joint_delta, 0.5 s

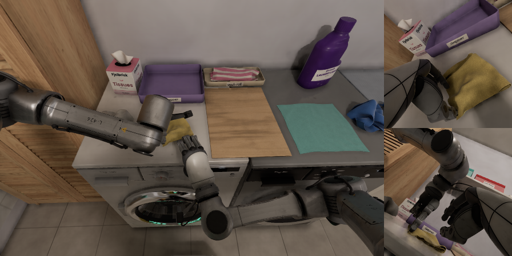R joints 36 32 -93 115 -72 -82 102, 474 28 65, 87 29 -40, 38 13 91, 12, tips 16 37 134, 25 65 135, 6 65 135, -11 65 131. L joints 73 47 -92 128 40 -94 126, 561 114 21, -3 -1 -100, -91 -41 3, 29, tips 14 -20 134, 16 -82 135, 7 -47 80, -11 -43 71. Torso joints 703. Base. Head 0 49. Camera 133 0 548, 66 0 -75, 0 -100 0

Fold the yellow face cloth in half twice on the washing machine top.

R500500500500501500500499t500500500i500500500m500500500r500501500 L496498498496495503499501t501500500i500501500m500500500r500500499 B500500500
